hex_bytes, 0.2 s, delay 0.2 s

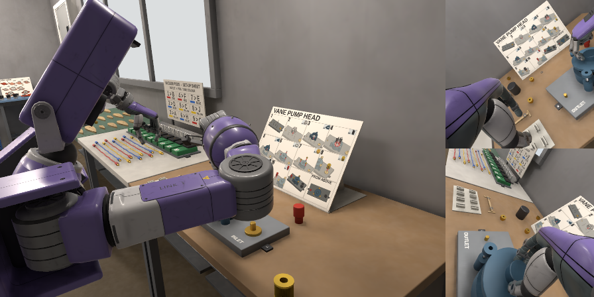R -32 387 921, -1 100 1, 16 -1 99, 31, tips 15 23 124, 24 68 125, 5 69 125, -10 43 55. L -272 287 1090, 0 100 0, -88 0 -48, 18, tips 15 -24 125, 16 -70 125, 6 -43 74, -10 -40 66. Base. Camera 517, -2 30 95, 100 7 0

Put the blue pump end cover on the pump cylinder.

7FB7FC836800800800D56800800800800800800800800800800800800800800800800800800D0C800800800800800800800800800800800800800800800
